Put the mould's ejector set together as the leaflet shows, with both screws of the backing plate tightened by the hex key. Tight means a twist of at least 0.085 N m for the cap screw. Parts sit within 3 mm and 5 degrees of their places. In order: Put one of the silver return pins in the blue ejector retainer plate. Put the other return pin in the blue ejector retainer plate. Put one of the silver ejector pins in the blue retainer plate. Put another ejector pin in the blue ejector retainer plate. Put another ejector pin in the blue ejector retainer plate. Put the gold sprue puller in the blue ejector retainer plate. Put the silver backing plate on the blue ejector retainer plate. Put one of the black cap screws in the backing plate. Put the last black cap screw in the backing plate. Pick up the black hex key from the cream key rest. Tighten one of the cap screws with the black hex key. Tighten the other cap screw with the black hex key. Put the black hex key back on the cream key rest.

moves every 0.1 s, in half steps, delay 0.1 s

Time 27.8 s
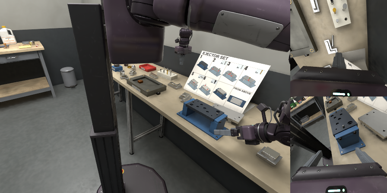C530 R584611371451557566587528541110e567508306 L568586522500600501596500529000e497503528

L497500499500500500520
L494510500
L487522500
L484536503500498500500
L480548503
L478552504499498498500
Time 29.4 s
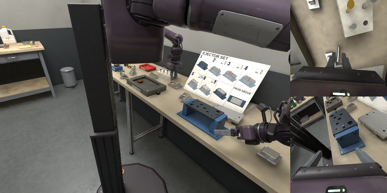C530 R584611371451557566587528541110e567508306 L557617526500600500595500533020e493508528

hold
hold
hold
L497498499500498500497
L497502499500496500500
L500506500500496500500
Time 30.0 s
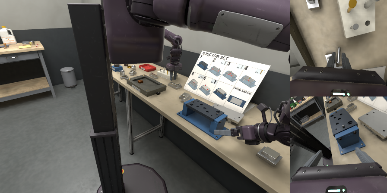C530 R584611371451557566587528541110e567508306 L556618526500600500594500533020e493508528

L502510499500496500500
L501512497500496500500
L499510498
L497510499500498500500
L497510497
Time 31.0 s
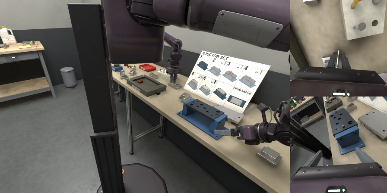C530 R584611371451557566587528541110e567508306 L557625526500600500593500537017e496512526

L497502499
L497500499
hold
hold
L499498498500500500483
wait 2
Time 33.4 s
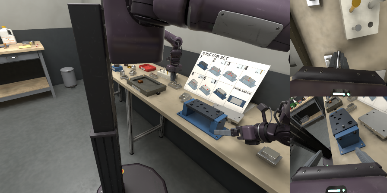C530 R584611371451557566587528541110e567508306 L557620526500600500593500537010e494510527

hold
R502492499499502496500 L500494494499500498500
R506484500497506492500 L500488489497498499500
R511476500495508491500 L501480485495498498500
R511472502493510487500 L503472478492498496500
R516468503493510486500 L503466471492498494500
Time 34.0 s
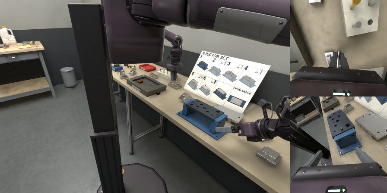C530 R586608372457562566590524536110e566505302 L557617524501600497593500538010e493509527

R516470503493510487500 L505464466490498495500
R516470503493512487500 L509464461485498495500
R516470503493512487500e480492473 L514466455482498491500
R517468505490512491500e480492480 L514472450482498491500
R514470504489514493500 L515478448484496491500
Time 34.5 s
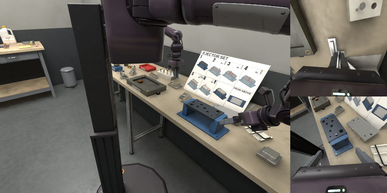C530 R591600373473571565596515524110e561499294 L560609514508598484592499540010e490504528

R515468507490514495500 L519484445481496490500
R514470510488514496460 L518488443481498490500
R511470513488514496460 L518488443481498490500
R510472516489514493460 L520488444481496488500
R508474516489514493500 L520488444481496488500
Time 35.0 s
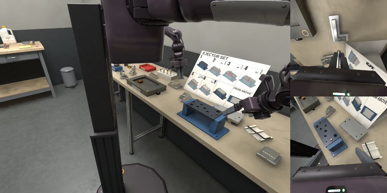C530 R595591376485579560599512509108e558495291 L566605499517593468590498543010e489503529

R507476519490512495460 L518488443481498490500
R507478521488512496460 L520486442481498490500
R506478523488514496464 L520486442481498488500
R504480524490514495500 L518488443481498488500
R501482527488514496500 L519488445481496488500
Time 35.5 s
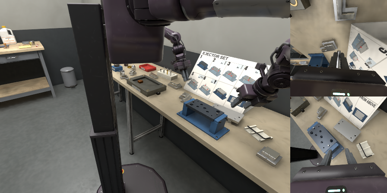C530 R598585382496586552600507495036e559492292 L572602483528584453589496546010e488505528

R499482526487514500500 L518488443481496490500
R498482524488514502500 L520486444481498490500
R499484522489516504500 L519488445481498490500
R497486522489516504500 L519488445481496488500e509516497
R498486524491514503500 L517486447481496488500e509514497
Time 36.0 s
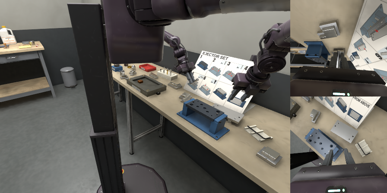C530 R598581390502591542598507480036e564489298 L578599468537571440587496549010e490509528

R498484524491514503500 L519482446481498488500
R497482522489514504500 L519486446481498490500
R499484522488514502500 L522486448481496490500
R499484522488514502500 L519484446481496490500
R497484522489514504500e521482548 L519484445481498488500
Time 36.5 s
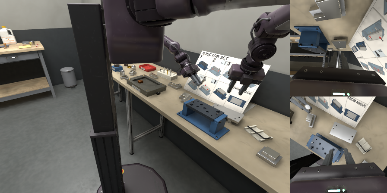C530 R598577397504595531594507466036e570486308 L584596453546554430585496552010e492514526

R495484523489514504500 L519484445481498488500
R497484522489516504500 L517486445481496490500
R497484522489516504500 L517486445481496490500
R499482522489514504500 L519486445481498488500
R499482522489514504500 L519484446483498487500
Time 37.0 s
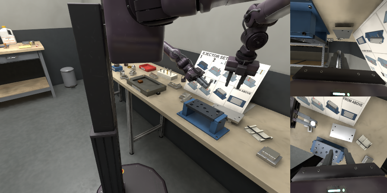C530 R598573403504598520588507452036e575482320 L590592439552536423583497555010e495523522

R499482522489514504500 L517484447483496489500
R497484520489514504500 L516482450481496490500
R497482520488514502500 L516482450481496490500
R497482520488514502500 L518484449481496490500e522540471
R495484523489514504500e500480559 L518486449481498490500
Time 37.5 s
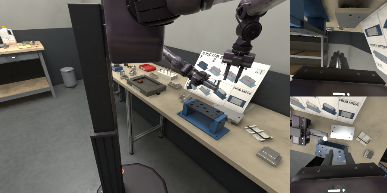C530 R598568410502600509580503440036e577479334 L595588425558516420581499558010e498534516

R497486520491512503500e497474556 L516486454483498489500
R497486516492510503500e495480546 L512490462487498492500
R495490510494508502500e496486536 L506492470492498494500
R498492505496506501500e496488529 L503494478494498496500
R498496501 L500496487
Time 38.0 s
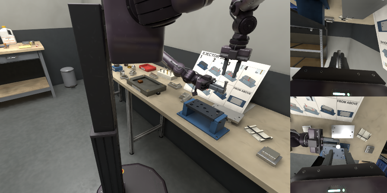C530 R598565415500600501573501432036e576473346 L599585415560501420580500560010e502543508

L500498494
R497498499
hold
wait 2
L497500499
hold
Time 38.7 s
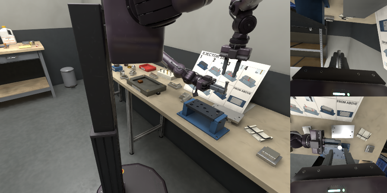C530 R598565416499600500573501432036e576472348 L600585414560500420580500560010e502544507

hold
hold
R499504496
R501510496
R502516493
R502522493
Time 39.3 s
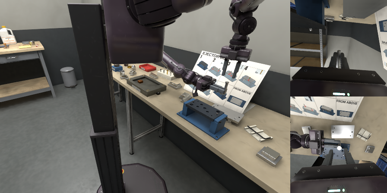C530 R599567415499600500573501432036e576473348 L599585414560500420580500560010e502544507

R502524493
R501522496
R499522496
R497522497
R497518497
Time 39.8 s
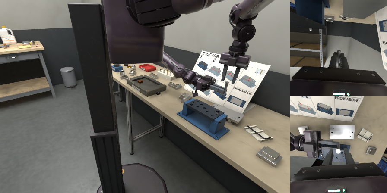C530 R599573415499600500573501432036e577477348 L600585414560500420580500560010e502544507

R497516497
R497512499
R499508498
hold
R497500497
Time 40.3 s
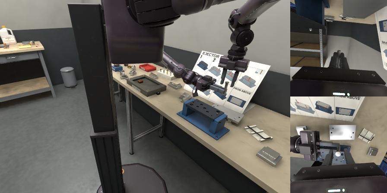C530 R599577415499600500573501432036e578479349 L599585414560500420580500560010e502544507

hold
hold
R497498499
R498498501500500500464
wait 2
R497498497
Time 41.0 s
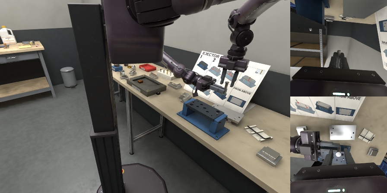C530 R599577415499600500573501432036e578479349 L600585414560500420580500560010e502544507

hold
hold
hold
hold
hold
hold
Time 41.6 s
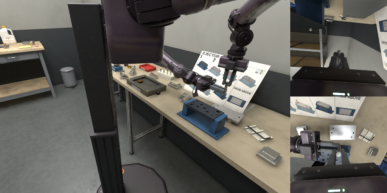C530 R599577415499600500573501432016e578479349 L599585414560500420580500560010e502544507

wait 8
L497498499500500500515
hold
hold
hold
hold
hold
hold
hold
R502498493 L491498505
R504498486 L484498514
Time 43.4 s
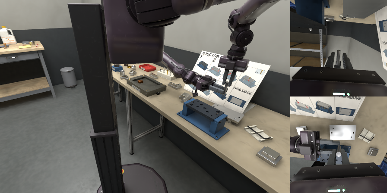C530 R599577415499600500573501432016e578479349 L599585414560500420580500560025e502544507

R507500478 L475498526
R508502474 L470498534
R499506473 L463494534
R489510476 L459490527
R484512478 L455484516
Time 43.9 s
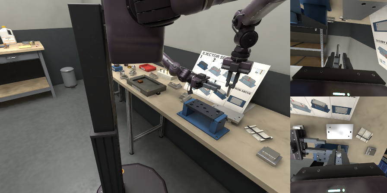C530 R601578410499600500573501432016e578479345 L593585422560500420580500560025e496540512

R480514480 L453478506
R478514480 L456474496
R480514480 L456470490
R479516482 L457468488
R479514482 L457472488
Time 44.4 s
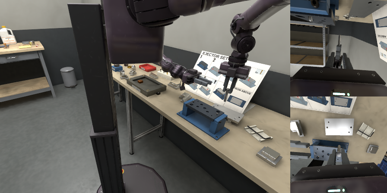C530 R596582405499600500573501432016e578481340 L581579424560500420580500560025e489532518

R480514480 L462476488
R480514480 L469478492
R481514481 L478484493
R479514484 L485488495
R482512485 L490492497
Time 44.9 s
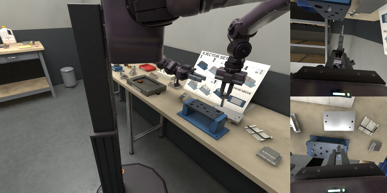C530 R591587400499600500573501432016e578483335 L572573422560500420580500560025e485527521

R485510486
R488508489
R493506492
R495502493
hold
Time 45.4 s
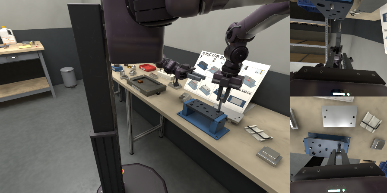C530 R588590398499600500573501432016e578485333 L571572421560500420580500560025e484526521

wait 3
R499500498
R499502498502500499500
R497504499
R497504499502500499500
R499504498502500499500e500498500
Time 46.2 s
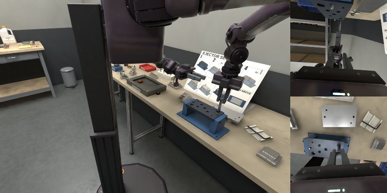C530 R588590398500600501573501432016e578485333 L571572421560500420580500560025e484526521

R499502498502500499500e500496500
R497500499502500499500
R497502499
hold
hold
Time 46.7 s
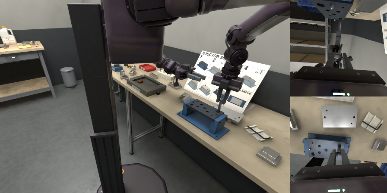C530 R588592398500600502573502431016e578485332 L571572421560500420580500560025e485526521

hold
R499500496
hold
R497502499
R497502499
R497502499
R499502498
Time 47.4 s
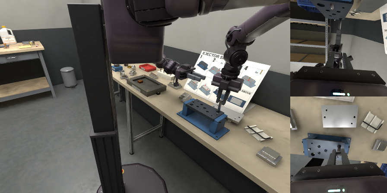C530 R588592398500600502573502432016e578486333 L571572421560500420580500560025e485526521

R499502498
hold
R497500499
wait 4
R499500496
R499504496
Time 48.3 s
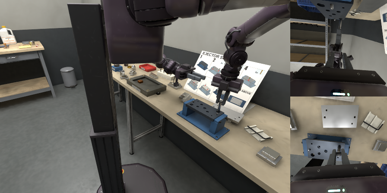C530 R588593398500600502573502431016e578486333 L571572421560500420580500560025e485526521

R497504499
R497502499502500499500
R497502499
hold
R499500498
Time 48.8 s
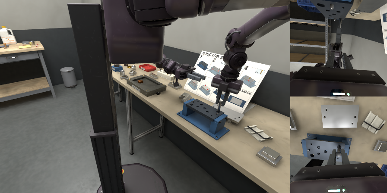C530 R588594398500600503573502432016e578487333 L571572421560500420580500560025e485526521

hold
hold
R497502499500500500500
R497508497
R497514497
R497516499
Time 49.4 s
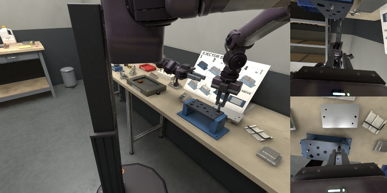C530 R588596398500600503573502432016e578488333 L571572421560500420580500560025e485526521

R497516499
R497516499
R497516499
R497516499
R497514499
